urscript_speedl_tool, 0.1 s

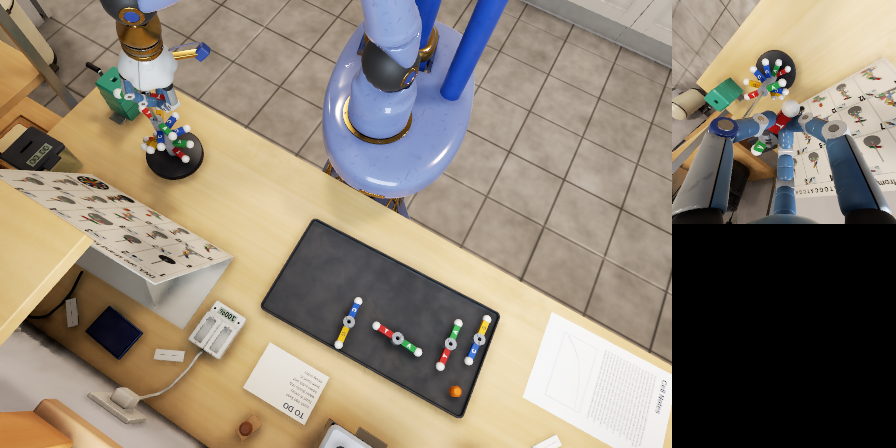R -294 664 514, -18 98 9, -14 7 -99, 8, tips 0 -18 146, 8 6 143, -5 6 142. Base. Camera 961, 5 92 38, 100 -6 0

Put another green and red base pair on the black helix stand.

speedl(in_tool([-0.115, -0.093, -0.025, 0.01, 0.01, -0.20]), a=5)
rq_move(255)
set_thumb([0.000, 0.000, 0.000])
set_index([-0.006, 0.007, 0.009])
set_middle([-0.009, 0.009, 0.009])
set_base([0.000, 0.000, 0.00])
